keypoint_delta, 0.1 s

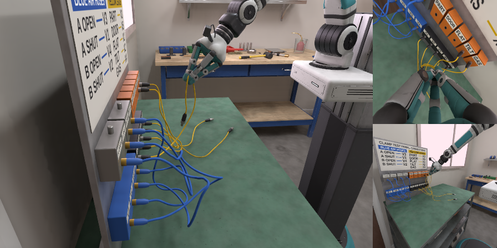R 12 202 731, -62 73 -28, -19 21 96, 0, tips 0 -5 148, 8 -1 151, 4 7 151, -5 6 151, -9 -3 151. Base. Camera 520, 0 45 90, 100 -1 0

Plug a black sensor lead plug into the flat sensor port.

R519509500509483444486507547t500529476i453514461m472460461r529461460l548516460
